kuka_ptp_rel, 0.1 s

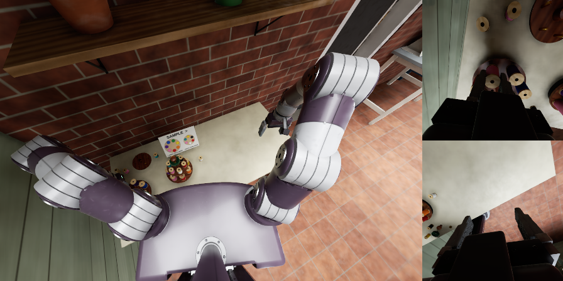R joints 25 17 22 106 0 35 -25, 385 -339 1132, 0 0 -100, 0 -100 0, 94. L joints 56 46 43 85 4 6 -32, 251 466 894, 1 0 -100, 47 -88 1, 31. Torso joints 881. Base. Camera 9 -6 1740, 51 -5 -86, -10 -100 0

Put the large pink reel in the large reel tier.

L: PTP_REL {A1 -0.10, A2 0.94, A3 0.05, A4 -0.74, A5 0.10, A6 -0.25, A7 0.00}
L: GRIP(21.6)
